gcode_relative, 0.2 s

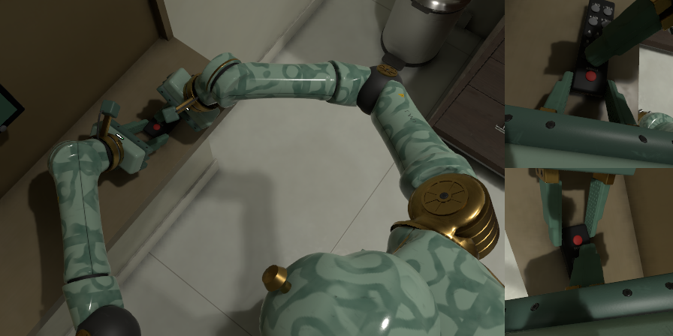R 656 -173 41, 57 37 -73, 80 -4 60, 0. L 657 -138 17, 0 -74 -67, -100 0 0, 44. Camera 243 52 887, 22 -27 -94, -79 -61 -1

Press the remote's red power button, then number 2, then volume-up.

T1 G91 G1 X-0.1 Y-0.7 Z-4.7
T2 G91 G1 X0.0 Y0.0 Z0.0 A0.0 B0.0 C0.0 S36.5
